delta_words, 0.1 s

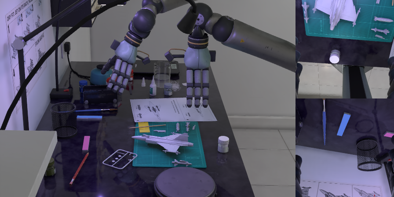R -124 577 1460, -50 86 -12, 34 7 -94, 126, tips 0 -75 145, 23 74 147, 0 74 147, -23 74 147. L 152 536 1258, 0 100 0, 1 0 100, 126, tips 0 76 145, 23 -74 147, 0 -74 147, -23 -74 147. Base. Camera 1476, 1 41 91, 100 -1 0

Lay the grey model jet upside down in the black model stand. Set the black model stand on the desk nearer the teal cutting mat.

R down 19 away 41 tipnear 1 cw 2 tipright 4t500500500i500500500m500500500r500500500 L right 0 B500500500
